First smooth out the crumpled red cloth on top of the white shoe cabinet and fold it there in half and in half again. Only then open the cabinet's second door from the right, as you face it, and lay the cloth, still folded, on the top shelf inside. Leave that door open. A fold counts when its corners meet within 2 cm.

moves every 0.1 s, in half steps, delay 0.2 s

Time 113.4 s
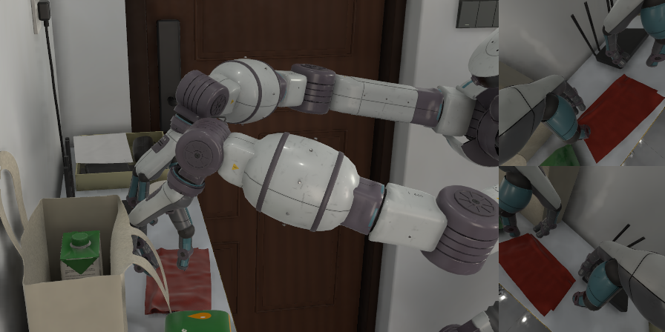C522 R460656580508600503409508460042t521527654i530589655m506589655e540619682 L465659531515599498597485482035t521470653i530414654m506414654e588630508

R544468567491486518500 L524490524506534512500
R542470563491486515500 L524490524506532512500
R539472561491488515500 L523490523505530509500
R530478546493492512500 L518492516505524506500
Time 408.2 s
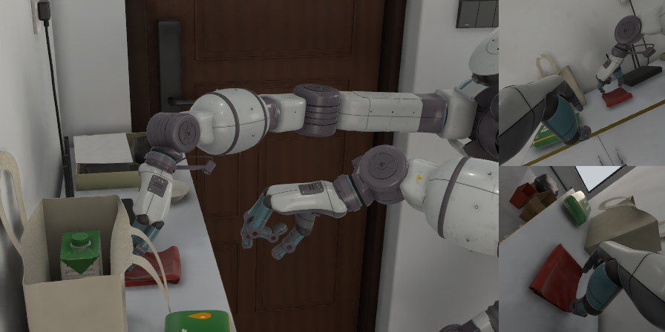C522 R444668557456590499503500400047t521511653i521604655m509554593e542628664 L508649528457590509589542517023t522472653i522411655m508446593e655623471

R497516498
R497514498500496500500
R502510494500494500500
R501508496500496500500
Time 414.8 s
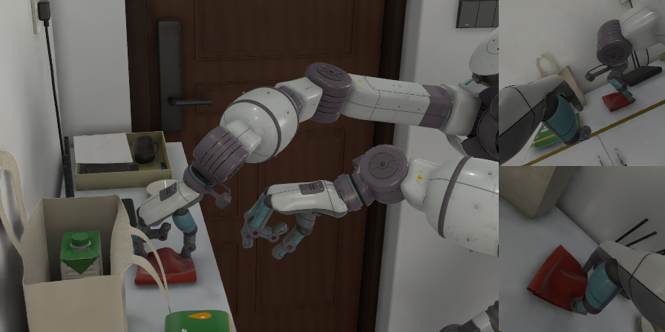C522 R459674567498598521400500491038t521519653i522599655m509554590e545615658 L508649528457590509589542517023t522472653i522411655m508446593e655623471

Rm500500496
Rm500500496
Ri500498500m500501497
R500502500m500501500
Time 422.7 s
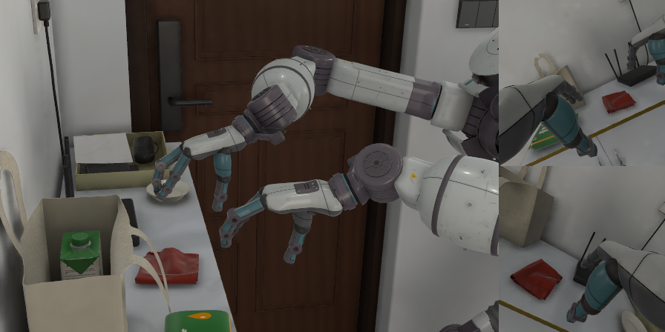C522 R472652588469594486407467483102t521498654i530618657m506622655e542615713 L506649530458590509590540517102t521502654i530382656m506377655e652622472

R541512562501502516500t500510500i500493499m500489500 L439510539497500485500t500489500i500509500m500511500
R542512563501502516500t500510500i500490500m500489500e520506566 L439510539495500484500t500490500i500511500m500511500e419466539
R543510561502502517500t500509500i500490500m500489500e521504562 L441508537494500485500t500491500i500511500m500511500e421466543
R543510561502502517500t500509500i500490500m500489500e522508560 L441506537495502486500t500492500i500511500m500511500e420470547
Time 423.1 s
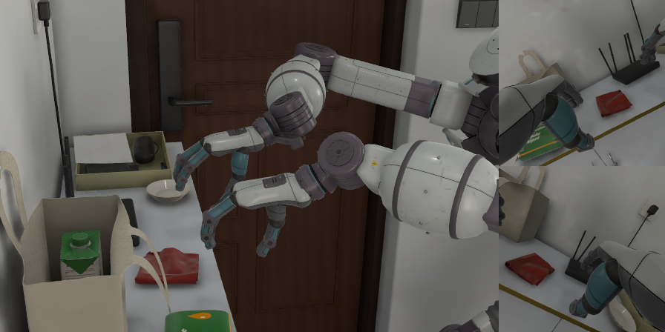C522 R479653600458590486412456484080t521510654i530612655m506609655e545616726 L495652536468595508594530515078t521490654i530391655m506391655e636616477

R543512561502502514500t500508500i500490500m500489500e523510558 L443512537497502485500t500492500i500511500m500511500
R538516562502502514500t500508500i500489500m500495500e525514560 L443514537495500486500t500492500i500511500m500510500
R536520561501502516500t500501500i500494500m500495500e525522560 L447514535495500486500t500498500i500505500m500505500
R535522560501502516500t500502500i500495500e524528557 L451516533497502488500t500497500i500504500m500504500
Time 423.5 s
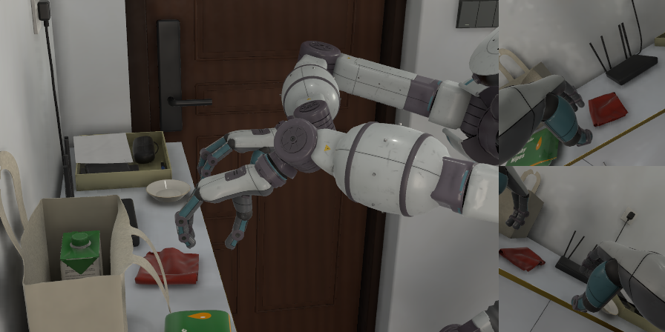C522 R488656613447584487418445485055t521521654i530599655m506595655e550618740 L482654544480598505597519513054t521479654i530405655m506405655e618610487

R530524559499502514500t500501499m500499499e527524556 L456516531497502490500t500500499m500501500
R529530558499500514500t501511498i500492499m500497499 L460524529497502490500t500493499i500506499m500503499
R527528556498500516500t500500499i500499500m500499500 L461522528497502490500t500499500i500501500m500501500
R526528555497500513500t500505499i500495499m500497500 L462520526496502492500t500497500i500501500m500501500
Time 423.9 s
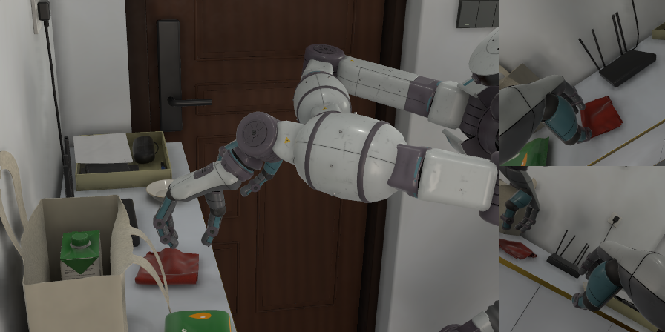C522 R495660627437577488425436486046t521525653i530592655m506590654e556623753 L472658552490599503599509512043t521475653i530412655m506411655e604608498

R522526547499500512500t499496501i500502500m500501501e530522543 L469522524496502492500t500501500i500497500m500499500
R517518536500500510500 L475522519496502495500i500498500
R513512523499502507500t500497501 L484522511500500497500
R506508512 L492524504
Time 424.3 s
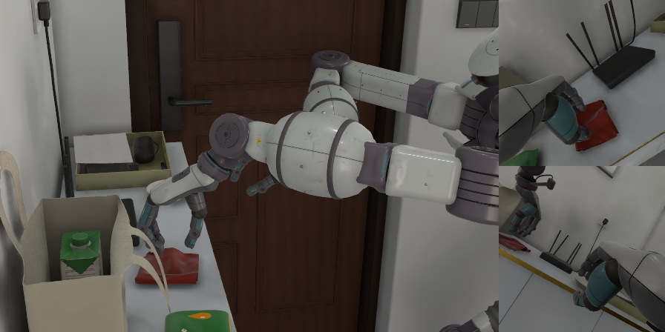C522 R500665638429569486432428487038t521530652i530587654m506588654e563630764 L464663557498600501600502510038t521472653i530413654m506412654e594609507

R500504503500500500500 L497520500500500500500
L500518500
L500512500
R500498500 L500508500
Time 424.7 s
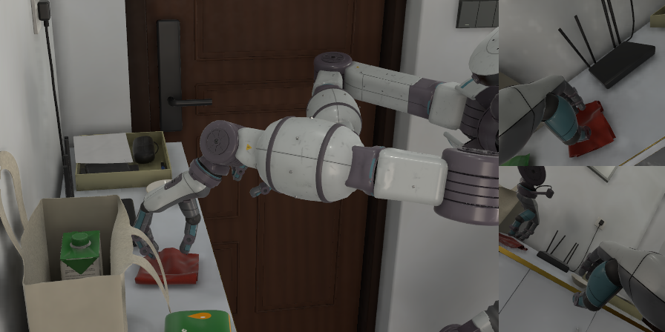C522 R501667642427567486434426488043t521527653i530590654m506590655e565632767 L462667559500600500600500510040t521472653i530412654m506412654e591611509

L500504500
hold
hold
L500502500
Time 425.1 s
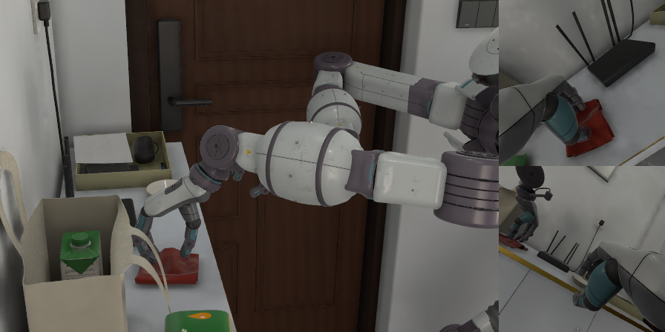C522 R501667641427567486434426488043t521527653i530590654m506590655e565632767 L462669559500600500600500510040t521472653i530412654m506412654e591612509

L500510500
L501518498499500502500
L501522498
L501520498499500502500
L501514498
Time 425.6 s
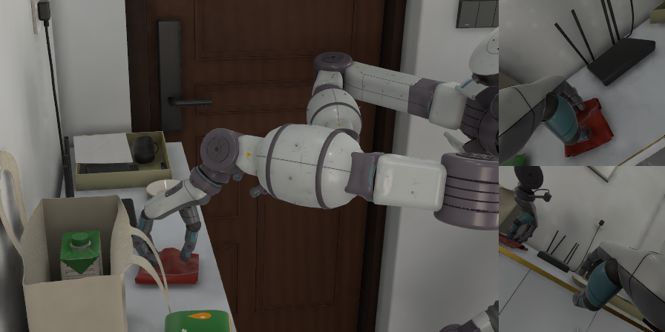C522 R501667642427567486434426488043t521527653i530590654m506590655e565632767 L462671559499600500600501510040t521472653i530412654m506412654e591613509

hold
L500504500
hold
hold
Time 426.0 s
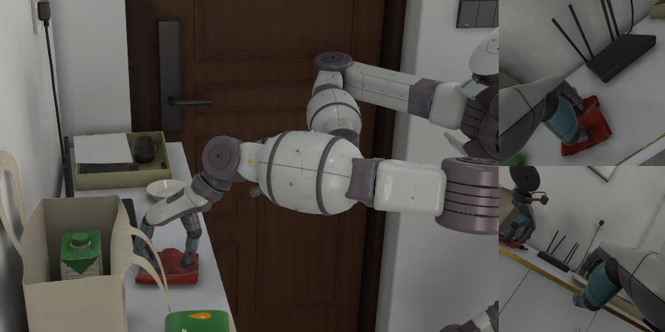C522 R501667642427567486434426488043t521527653i530590654m506590655e565632767 L462674559498600499600502510040t522472653i530412654m506412654e591614508

R500502500 L500504500
hold
L500504500t500503501i500497500m500497500
Lt500508501i500493500m500494500
Lt500509501i500492500
Lt500509500i500495500
L500506500t500508500i500499500
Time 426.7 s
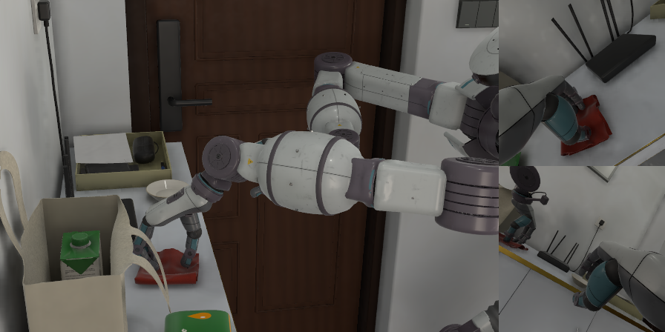C522 R502667642427567486434426488043t521527653i530590654m506590655e565632767 L462674559499600499600501510044t521473653i530409654m506409654e591614508

Li500501500
L500504500
hold
hold
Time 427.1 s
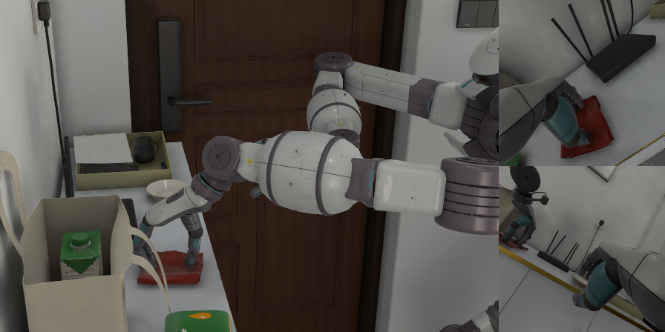C522 R502667642427567486434426488043t521527653i530590654m506590655e565632767 L462674559499600499600501510054t521480653i530406654m506406654e591614508

L500504500502502501500t500503500
L500504500502506501500
L501504498500514500500t500502500
L501506498499522502500
L502506501499526502500t500501500
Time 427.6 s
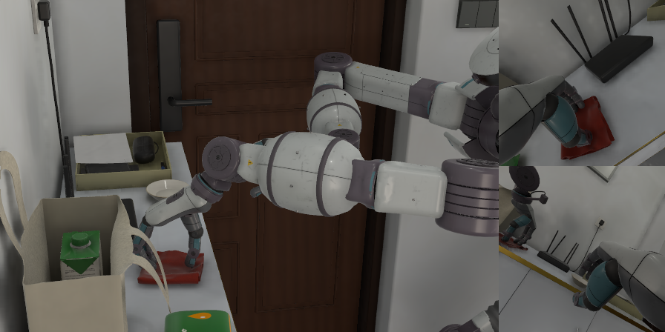C522 R502667642427567486434426488043t521527653i530590654m506590655e565632767 L462674559498600500600502506055t521481653i530406654m506406654e591615508

L502506501500528500500t500500501
L500506500500528500500t500497500i500502500m500501500
L501506498502528501500t500493500i500504500m500502500
L501506498502530501500t499491499i500505500m500503500
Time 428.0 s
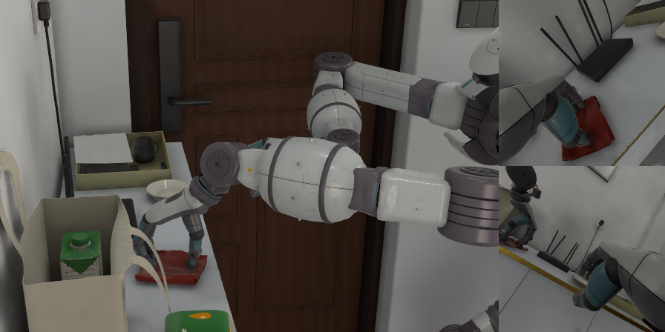C522 R502667642427567486434426488043t521527653i530590654m506590655e565632767 L462674559498600500599502487055t522481654i530406654m506406654e592618506

L501506498500530500500t499493499
L500506503500528500500i500502500m500502500
L500504503500528500500t499499500m500502500
L500506503502530501500
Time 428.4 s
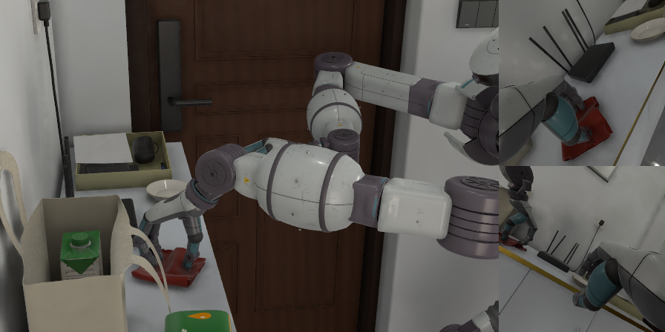C522 R502667642427567486434426488043t521527653i530590654m506590655e565632767 L463674559498600500594502466043t522473653i530411654m506409654e592622505

L500506503503530500500t499501500
L503504502501530498500i500501500m500501500
L502506504500528500500
L502506504500528500500
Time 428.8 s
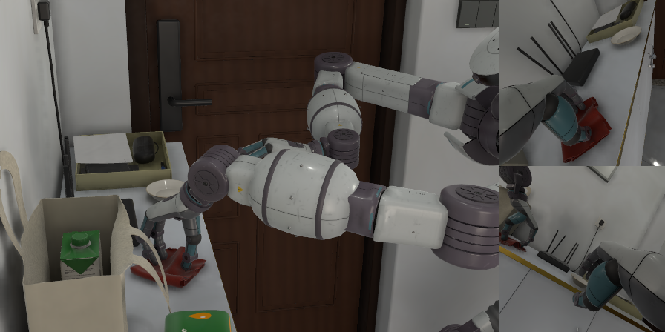C522 R502667642427567486434426488043t521527653i530590654m506590655e565632767 L463674560499600501585502447042t522473653i530411654m506410654e590627506

L504506505500530500500
L504506505500530500500
L504506505500528500500
L504506505501528498500i500499500
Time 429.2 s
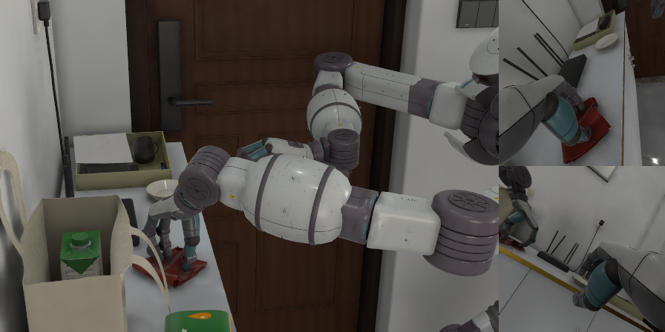C522 R502667642427567486434426488043t521527653i530590654m506590655e565632767 L464675561499600501571502430041t522473652i530412654m506411654e588631508

L504506508501530498500
L503506510500530500500
L503506510500530500500
L504506511500530500500
